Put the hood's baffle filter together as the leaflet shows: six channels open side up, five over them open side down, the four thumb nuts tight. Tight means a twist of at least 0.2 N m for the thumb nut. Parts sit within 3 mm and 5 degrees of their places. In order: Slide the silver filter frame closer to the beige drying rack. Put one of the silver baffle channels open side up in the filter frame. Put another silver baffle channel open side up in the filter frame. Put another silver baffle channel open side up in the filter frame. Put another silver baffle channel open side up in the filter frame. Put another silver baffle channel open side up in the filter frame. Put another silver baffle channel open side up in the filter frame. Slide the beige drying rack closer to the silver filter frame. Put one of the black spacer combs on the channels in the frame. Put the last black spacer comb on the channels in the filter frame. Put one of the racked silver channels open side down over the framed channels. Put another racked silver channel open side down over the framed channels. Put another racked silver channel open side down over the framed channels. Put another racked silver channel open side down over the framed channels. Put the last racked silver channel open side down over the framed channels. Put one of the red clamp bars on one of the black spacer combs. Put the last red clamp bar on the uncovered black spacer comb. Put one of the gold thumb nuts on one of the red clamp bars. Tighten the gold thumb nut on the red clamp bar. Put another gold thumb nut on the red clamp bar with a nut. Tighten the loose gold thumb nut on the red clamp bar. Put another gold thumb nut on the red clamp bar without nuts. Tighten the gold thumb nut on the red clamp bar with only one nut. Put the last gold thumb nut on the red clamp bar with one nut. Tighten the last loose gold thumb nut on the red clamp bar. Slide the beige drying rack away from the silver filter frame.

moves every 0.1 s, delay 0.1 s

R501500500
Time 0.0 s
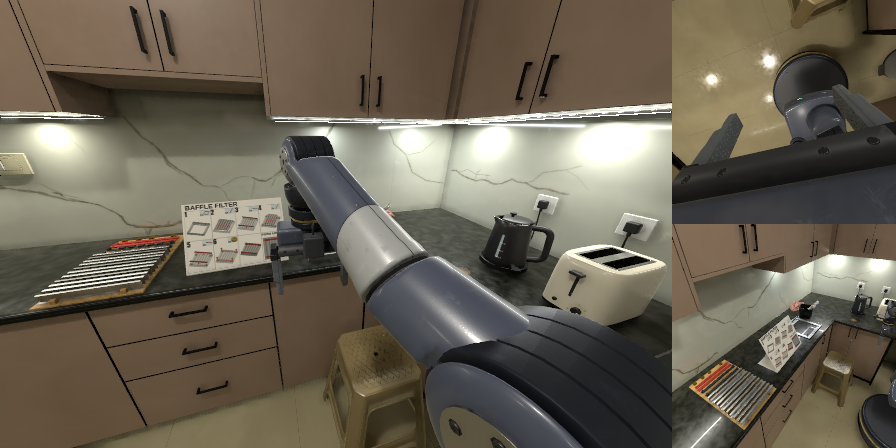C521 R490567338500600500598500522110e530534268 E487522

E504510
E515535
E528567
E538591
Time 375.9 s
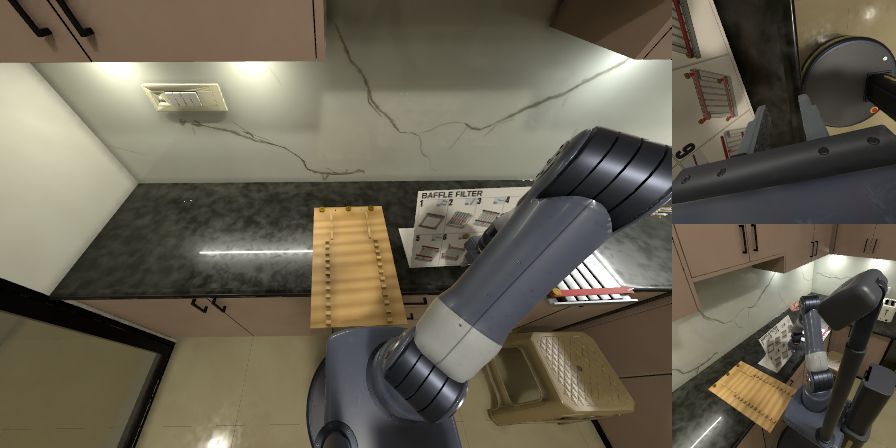C551 R608670336500600500519500402036e576541301 E500552

R456499509500481500500
R458498511500481501500
R459499512500481501500
R459500514500481500500
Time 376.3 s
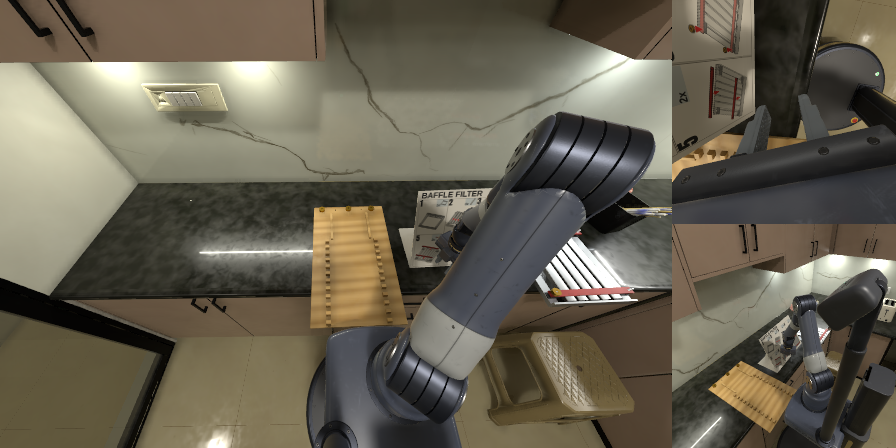C551 R589669341500600500547500412036e566538304 E500552

R458501516500481500500
R460501517500481501500
R460501517500480501500
R460501519501480501500
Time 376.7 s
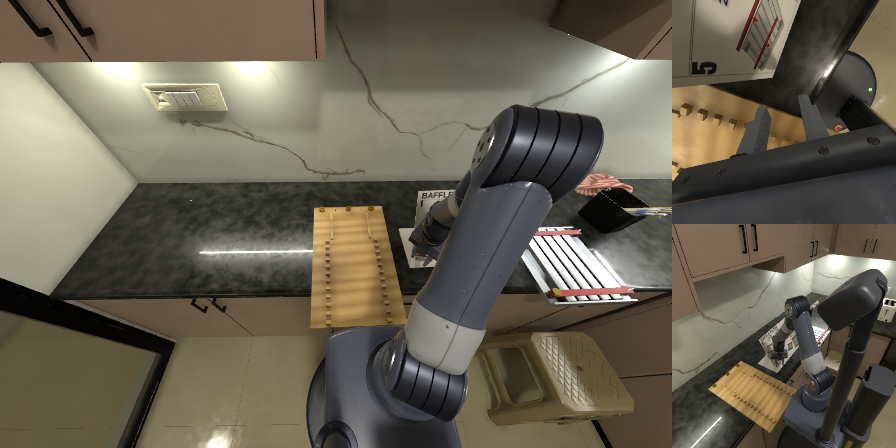C551 R571670347501600500570499429036e556538308 E500552

R461503521501481501500
R464504523500481500500
R465504526500481500500
R465505527500481501500
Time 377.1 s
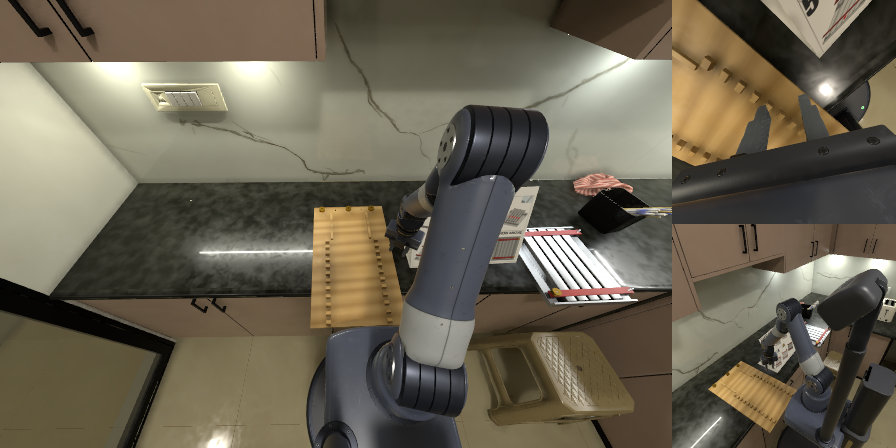C551 R554671357501600500588499453036e547540314 E500552

R464506529500481501500
R465504530500481500500
R465503531501481500500
R465505532501481501500
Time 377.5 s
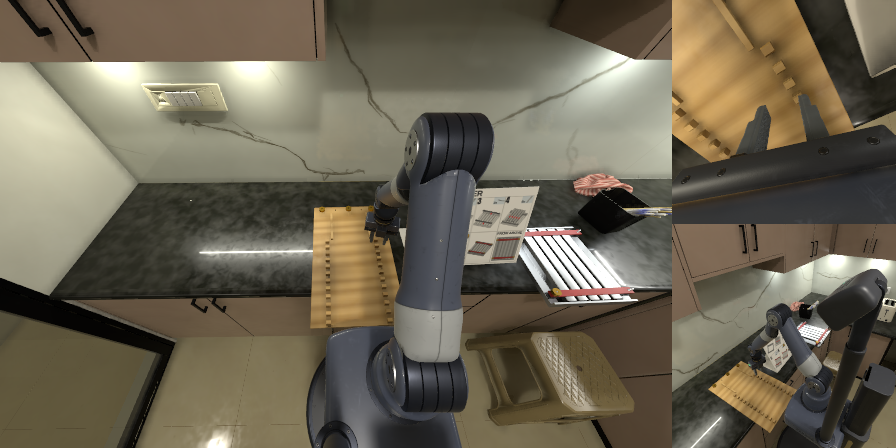C551 R538673369501600499598499481036e539545321 E500552

R465506534500481501500
R465506535500481501500
R465506536501480500500
R465507536501481500500
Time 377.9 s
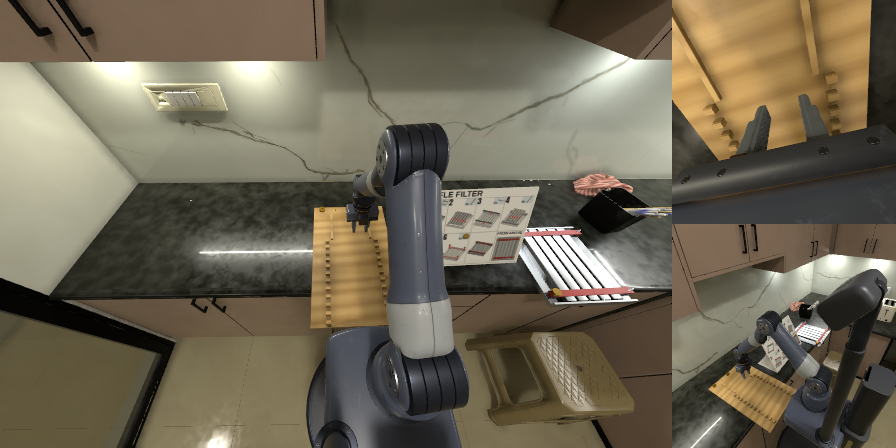C551 R522676385500600500600500510036e530554329 E500552

R464507536500481500500
R466507535500481501500
R467507534501481501500
R466507535501481500500
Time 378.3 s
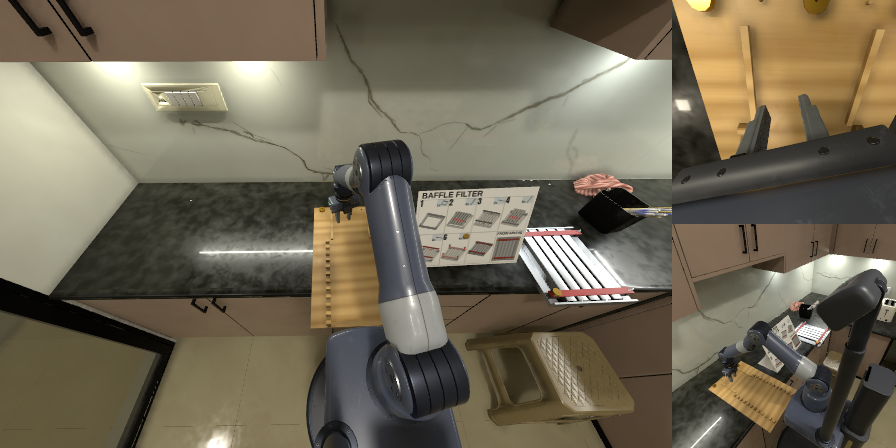C551 R507679401500600500592500538036e522567337 E500552

R465506536501481500500
R467506535500482501500
R471505533500483501500
R478504525501487500500
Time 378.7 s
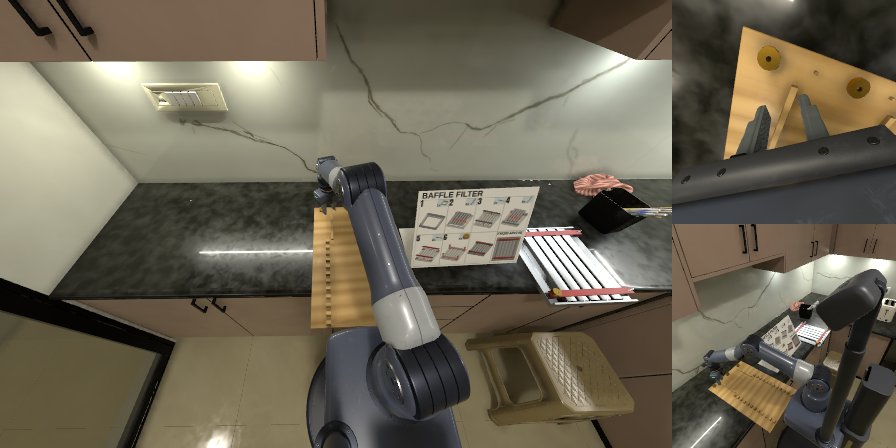C551 R492682416500600499578500563036e514586344 E500552

R485502516501492500500
R493499508501496501500
hold
hold
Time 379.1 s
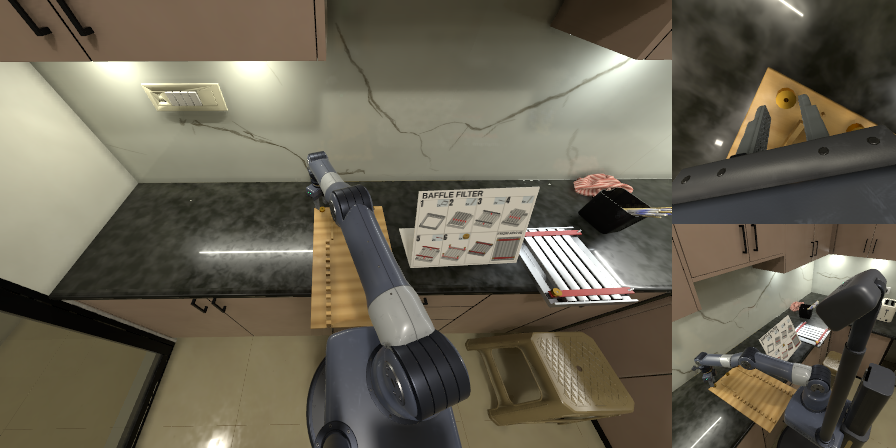C551 R485684424500600499568500573036e511603347 E500552

hold
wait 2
R502499499
hold
R502499499
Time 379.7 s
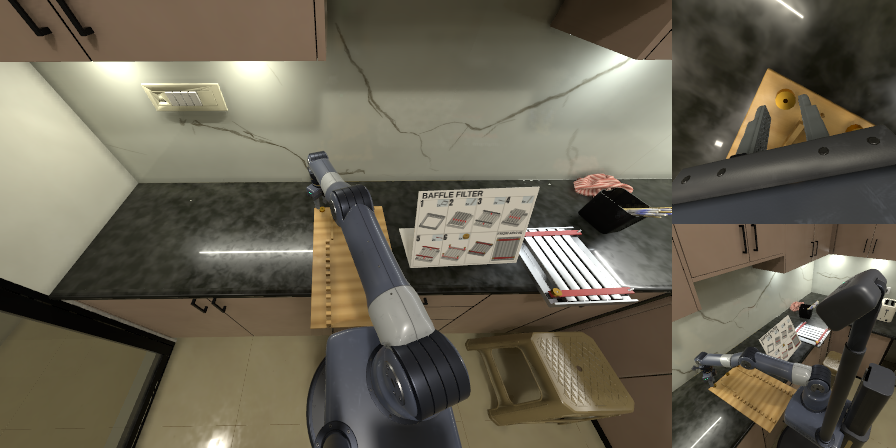C551 R485684424500600500568500573036e511602347 E500552

hold
hold
hold
R501504499500507500500
R502510499500514500500
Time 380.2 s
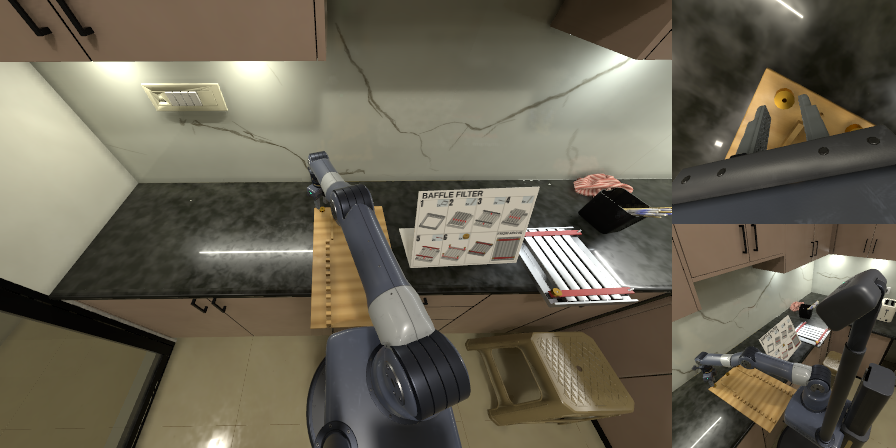C551 R485684424500600500568500573036e511602347 E500552

R502513498500513500500
R502512498500510500500
R501511499
R501510500501502500500
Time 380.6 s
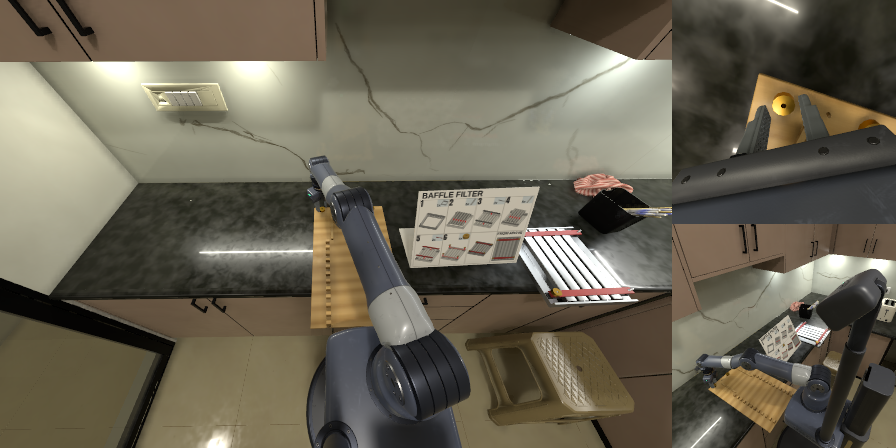C551 R485689424500600500580500560036e511605347 E500552

R501506499
hold
hold
R500499499500500500464
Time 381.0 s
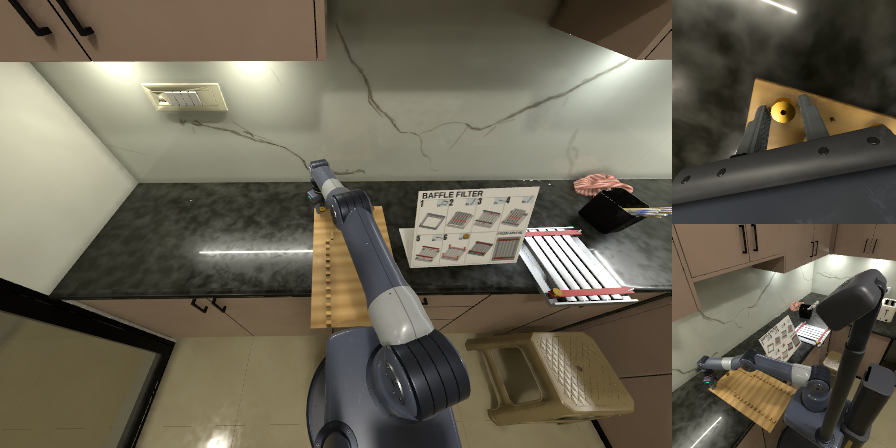C551 R485692424500600500581500558036e511607347 E500552

hold
R501499499
hold
R501498499
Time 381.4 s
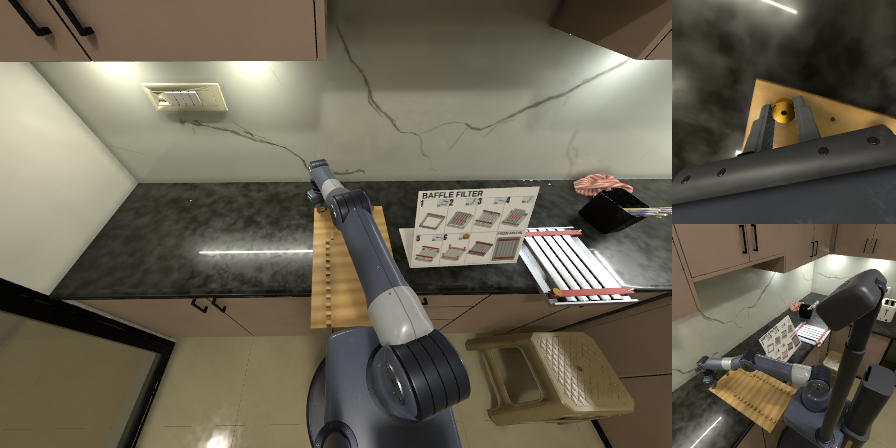C551 R485692424500600500581500558025e511607347 E500552

R501493499
R501487498
R501480499
R501476499
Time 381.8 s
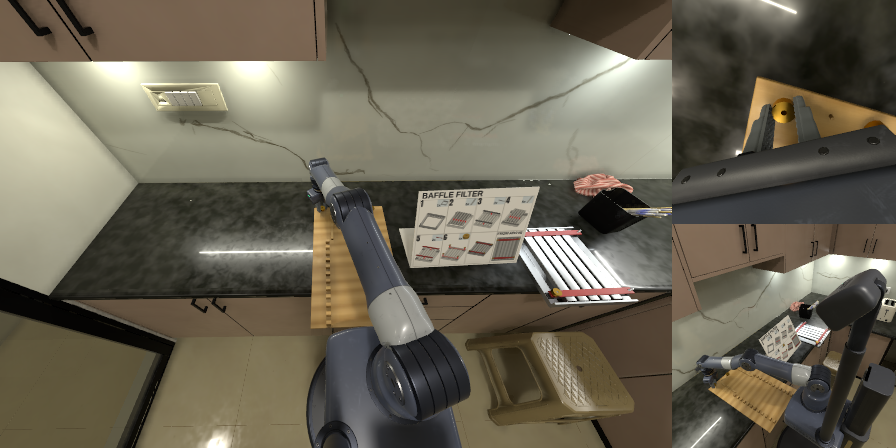C551 R485690424500600500581500558025e511604347 E500552

R501480499
R501488499
R501494499
hold
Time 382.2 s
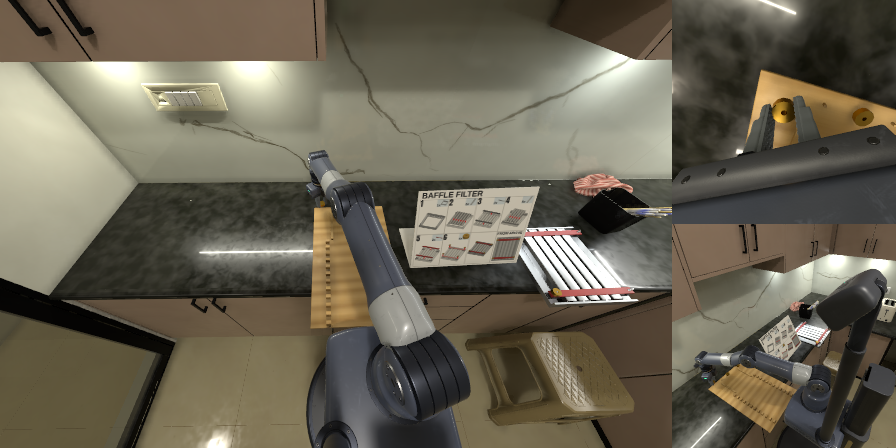C551 R485682424500600500581500558025e511599347 E500552

hold
R508498492500499500500
R517497482
R526494472500499500500
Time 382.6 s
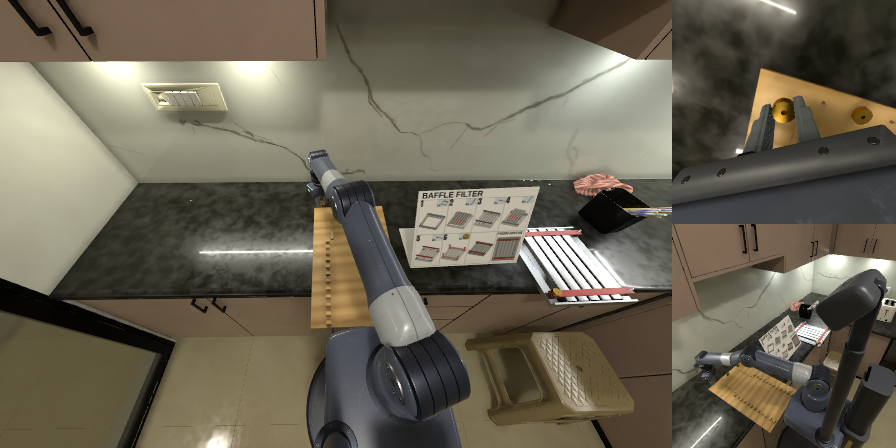C551 R487682422501600500581500559025e512596346 E500552

R533494464500498500500
R537492460500498500500
R538491457499498500500
R538491457499498500500
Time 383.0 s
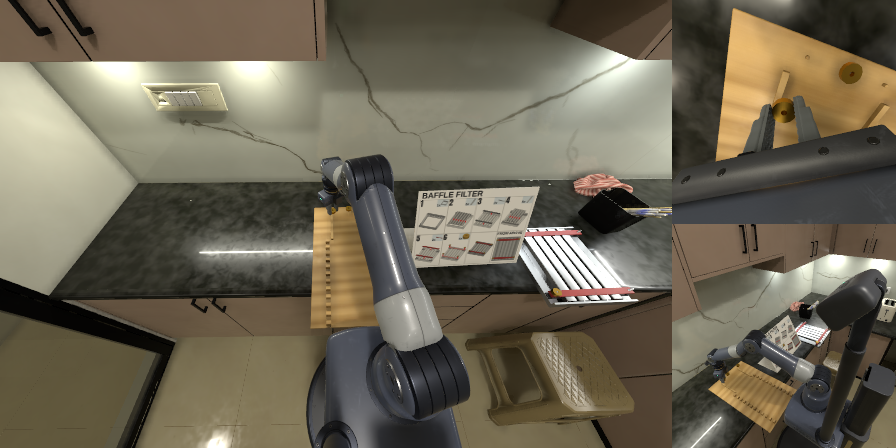C551 R500679409500600501579499561025e518574340 E500552

R539492459499498500500
R539492460499498500500
R538491460
R538491458500498499500
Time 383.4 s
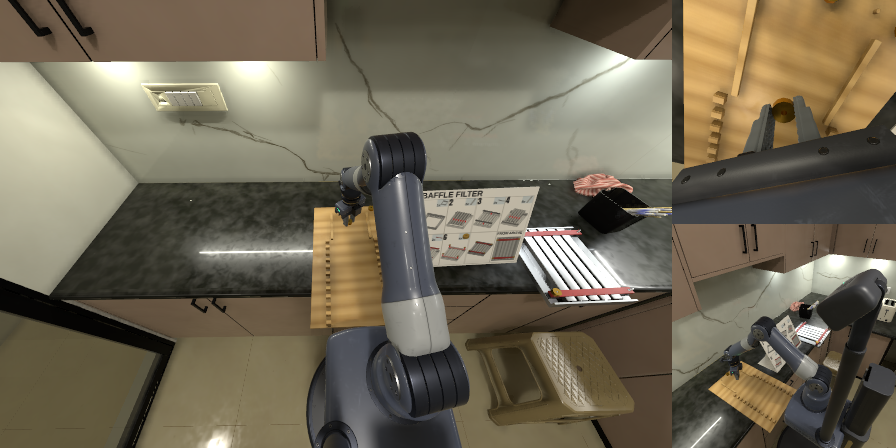C551 R516676391500600500577500563025e527558332 E500552

R538493457500498499500
R538494458500498500500
R540494459499498500500
R540494460499498500500
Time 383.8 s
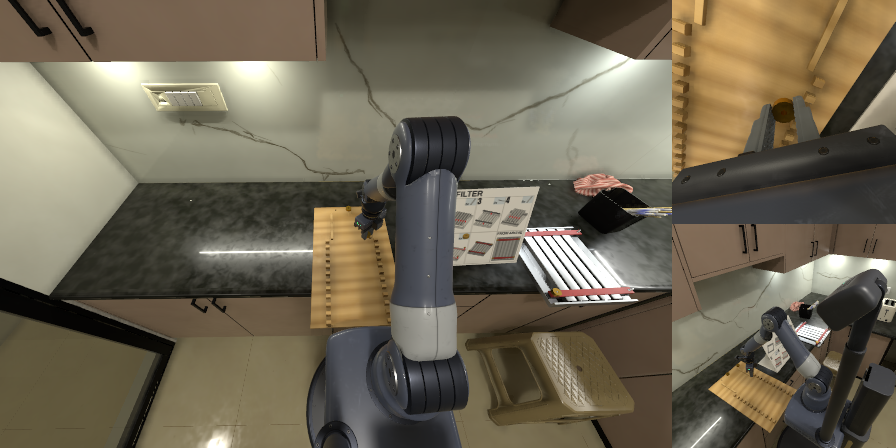C551 R533673373500600501576499565024e536546322 E500552

R539494462
R540494464500498499500
R541495467500498499500
R545496470500498500500
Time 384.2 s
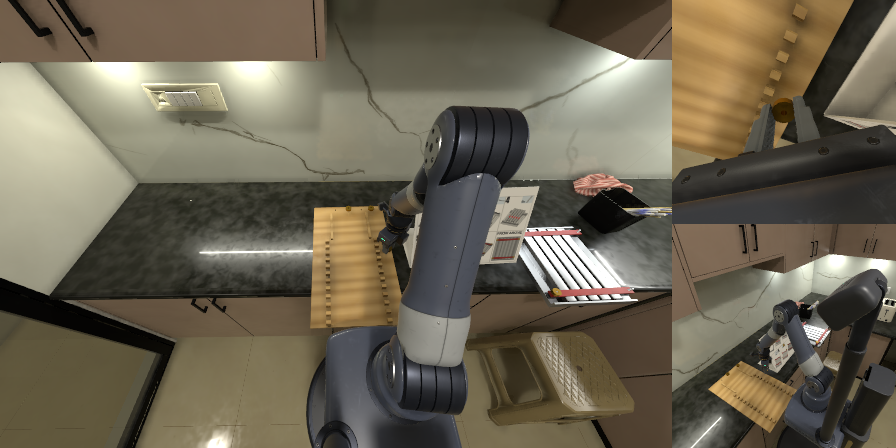C551 R550671357500600501574500568024e546539313 E500552

R548497473
R550498478499499499500
R551499483499499499500
R554500486
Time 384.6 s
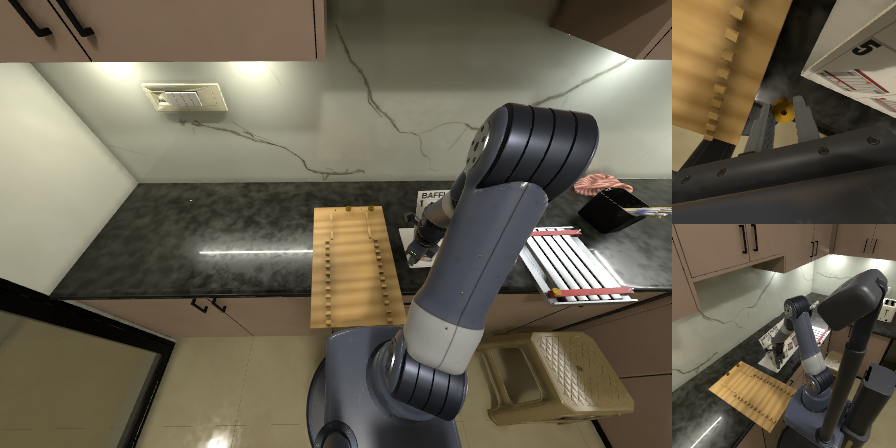C551 R568670346499600501572500569024e556537306 E500552

R557501489500499499500
R557501491
R556501492
R554501494
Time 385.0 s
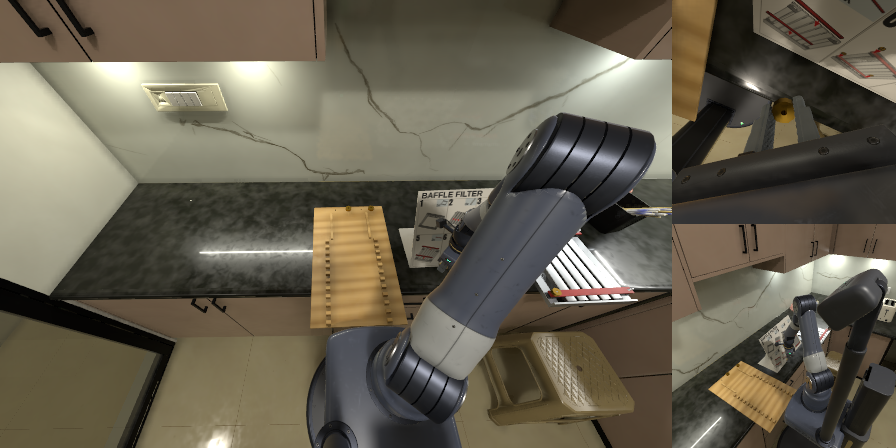C551 R594670340500600501571500570024e569539303 E500552

R554500496500499500500
R554501496
R555503495500499499500
R555503495
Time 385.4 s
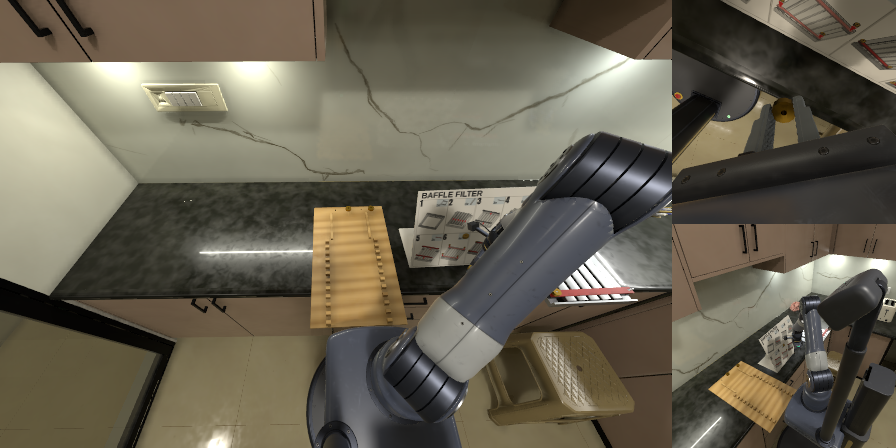C551 R618670337499600501571500571024e582544302 E500552

R555503494
R554503494
R553503495500499499500
R554503495
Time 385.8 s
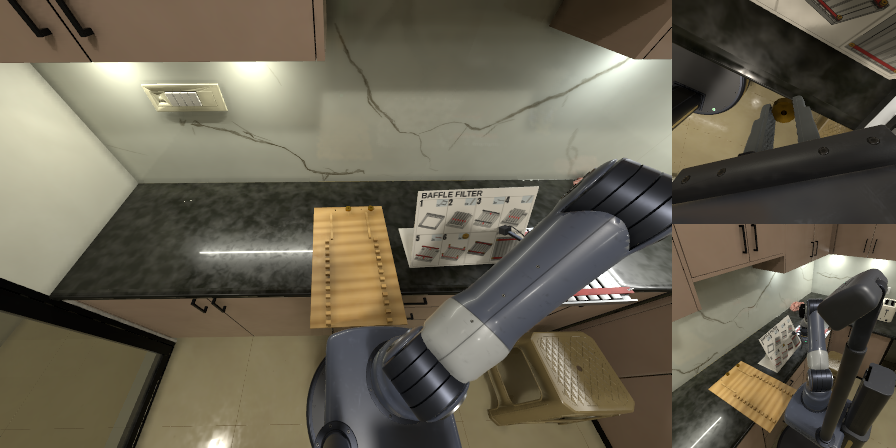C551 R642672335499600501570500571024e594553300 E500552

R554503494500499500500
R554503493500499500500
R555504492500499499500
R552505492
